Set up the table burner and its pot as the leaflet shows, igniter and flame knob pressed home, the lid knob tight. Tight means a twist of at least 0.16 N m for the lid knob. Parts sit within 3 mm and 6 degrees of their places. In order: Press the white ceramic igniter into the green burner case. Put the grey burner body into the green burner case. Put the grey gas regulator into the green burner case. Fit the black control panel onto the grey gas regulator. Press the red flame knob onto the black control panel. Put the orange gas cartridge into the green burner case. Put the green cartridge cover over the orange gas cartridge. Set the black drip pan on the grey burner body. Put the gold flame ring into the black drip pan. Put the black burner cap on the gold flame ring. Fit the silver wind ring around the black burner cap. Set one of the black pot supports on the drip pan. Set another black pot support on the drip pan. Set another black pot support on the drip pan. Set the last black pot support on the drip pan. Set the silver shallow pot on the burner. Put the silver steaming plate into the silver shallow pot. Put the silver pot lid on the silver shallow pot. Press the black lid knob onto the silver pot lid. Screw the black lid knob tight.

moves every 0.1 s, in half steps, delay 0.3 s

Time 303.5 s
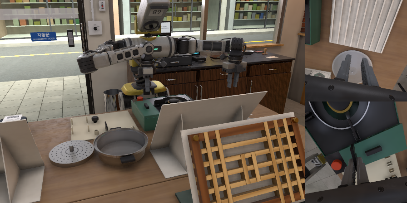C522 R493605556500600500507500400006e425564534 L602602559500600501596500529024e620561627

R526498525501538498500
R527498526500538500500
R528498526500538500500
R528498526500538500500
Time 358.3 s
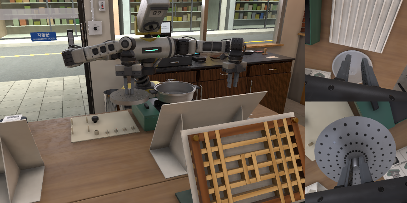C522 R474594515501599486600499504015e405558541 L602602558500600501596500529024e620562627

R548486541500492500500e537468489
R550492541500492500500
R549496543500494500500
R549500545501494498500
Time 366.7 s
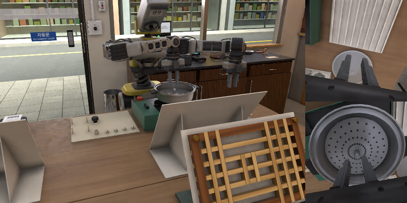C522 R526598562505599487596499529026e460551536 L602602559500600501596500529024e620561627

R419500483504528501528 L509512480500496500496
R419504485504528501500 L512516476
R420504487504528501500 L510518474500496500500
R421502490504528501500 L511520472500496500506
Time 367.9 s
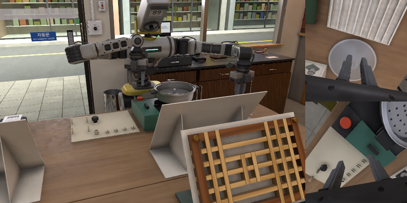C522 R476597553498600494595500470054e410554539 L608611544500600501593500536020e617564615

R433534487502528501500 L514520469500496500500
R431536486503528499500 L512520468498496499500
R426536487501528498500 L511520472498496499500
R425538484501528498500 L512520476500496500500
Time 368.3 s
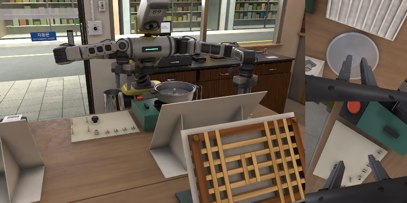C522 R460602550498600497587500450054e392557551 L611615538500600501592500539020e614565610

R426538483502528501500 L511520478500496500500
R430536484502528501500 L509520480500496500500
R432536484501528498500 L508520482500496500500
R433538485501528498500 L507524483
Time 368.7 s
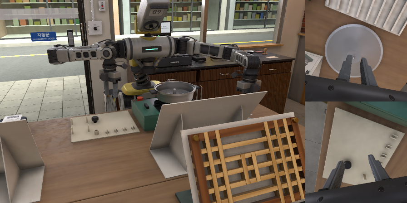C522 R444610547499600498574500433054e377561567 L613620532500600500591500542020e611567604

R437542486503526499500e481502553 L507526483498498499500
R459540491502516501500 L507522485498496499500e492506487
R480536496500506500500 L504518487
R492528498 L503510490
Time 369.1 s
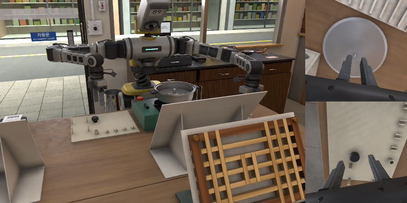C522 R431617544500600499560500420054e370560583 L615624528500600501590500544020e608569600

R498520499 L502510494
R500510500
hold
L500500500
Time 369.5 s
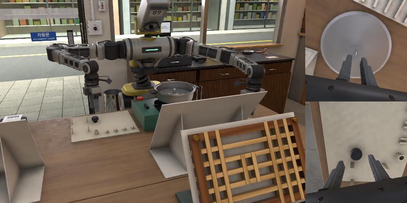C522 R425625542500600500554500416054e369560587 L616628526500600500589500545020e606570597

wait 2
L500504500500498500500
L500510500
L502512501
L502512501501500498495
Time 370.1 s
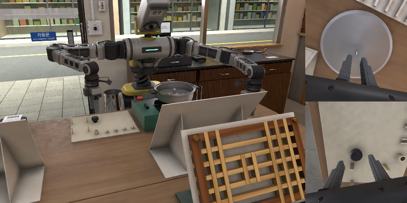C522 R425627542500600500554500416054e369560586 L616629525500600500589500545020e606570597

L500512500
L500512500
L503510499
L503510499
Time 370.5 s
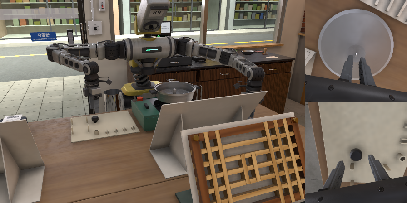C522 R425626542500600500554500416054e369560586 L616631525501600500589500546015e606571597

L501512498
L500512500
L498512499
L498512499
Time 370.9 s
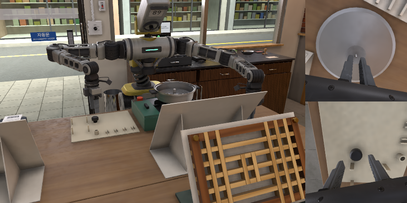C522 R425626542500600500554500416054e369560586 L617634525501600500589499546015e605572596

L498512499
L500510500
L500508500
L498506499
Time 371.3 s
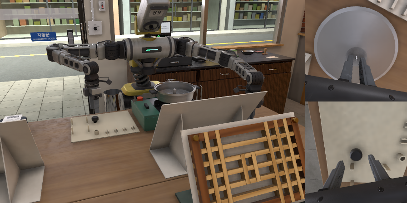C522 R425626542500600500554500416054e369560586 L616636525501600500589499546015e605574596

L500506500
hold
L500500500
hold
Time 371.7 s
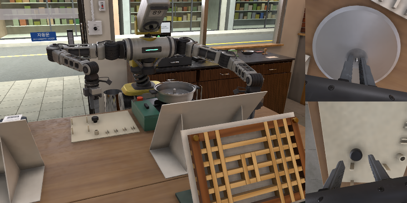C522 R425626542500600500554500416054e369560586 L616638525501600500589499546015e604575596

hold
hold
hold
hold
L503500503500500500494
L503500503500500500485
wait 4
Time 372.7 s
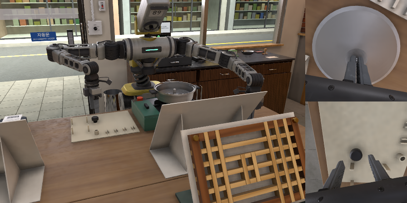C522 R425626542500600500554500416054e369560586 L616638525501600500589499546005e605575596

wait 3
L500498500
L500496500
L500490500
L500486500
L499482502
L499480502
L499478502
L499480504
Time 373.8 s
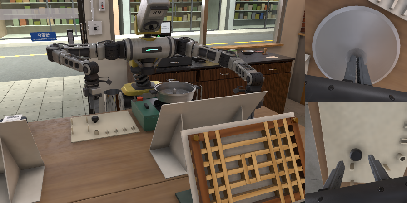C522 R425626542500600500554500416054e369560586 L616637525501600500589499546005e605574596

L499484502
L499488502
L499490502
hold
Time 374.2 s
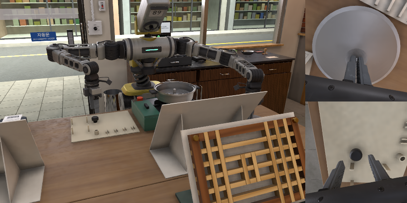C522 R425626542500600500554500416054e369560586 L616633526501600500589499546005e606572597

hold
hold
L495490503
L492478504502502501500
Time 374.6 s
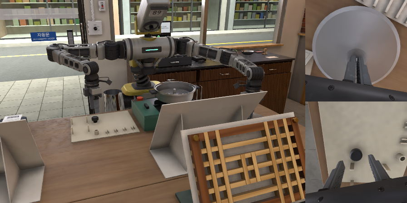C522 R425626542500600500554500416054e369560586 L616631526501600500589499546005e606572598

L487466508500504500500
L482458511500504500500
L482452515500504500500
L481448515499506502500
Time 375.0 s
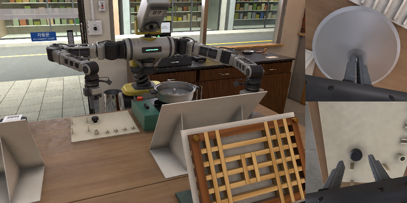C522 R425626542500600500554500416054e369560586 L615628527500600501589499545005e607571598

L479446519
L479444519500504500500
L477448520502506501500
L471454518502506501500e507478511
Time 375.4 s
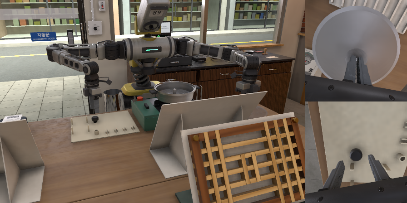C522 R425626542500600500554500416054e369560586 L611618530500600500591500542005e610568602

L463458518500506500500
L456462519500506500500
L453468521500506500500
L451474522500506500500
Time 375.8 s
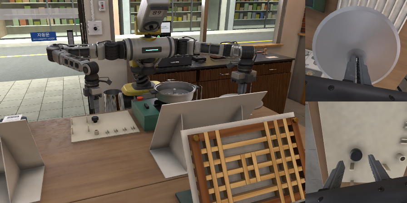C522 R425627542500600500554500416054e369561586 L605607534500600500592500538005e612563605

L447474521500506500500
L446474518501506503500
L448476517501506503500
L453476516500506500500
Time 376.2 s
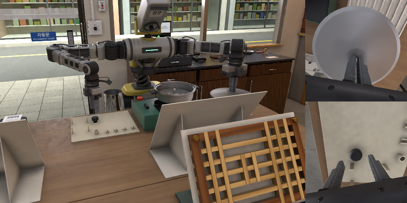C522 R425626542500600500554500416054e369561587 L595600539501600500594499534005e613561607

L451476516500506500500e497484495
Re500498500 L450476518500506500500e497470497
L450480520500506500500
L450482520500506500500
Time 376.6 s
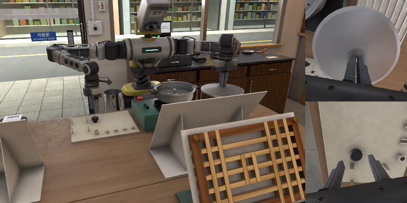C522 R425626542500600500554500416054e369561587 L584595543500600500595500530005e612560606

L446486518500506500500
L444492518502504501500e491478489
L446496516502504501500
L446498516499504502500e490482486
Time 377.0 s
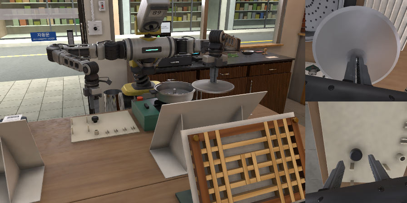C522 R425626542500600500554500416054e369561586 L572591547501600500597500525005e611556605

L446500518499504502500
L446502518500506500500
L446502518500506500500
L446500518500504500500
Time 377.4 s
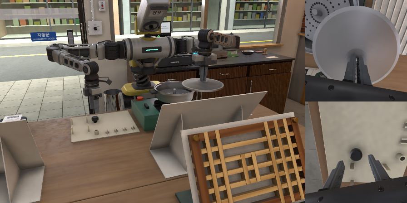C522 R425626542500600500554500416054e369560587 L560591551500600500597500522005e609552602

L448500519500504500500
L445498520500504500500
L441496519500504500500
L438498518500506500500
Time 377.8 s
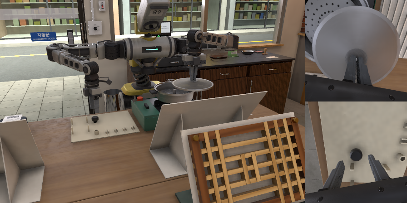C522 R425626542500600500554500416054e369560586 L548591555501600500598499519005e606551597

L438502518501506503500
L441508519501504503500e469492471
L460510512500504500500
L479510506
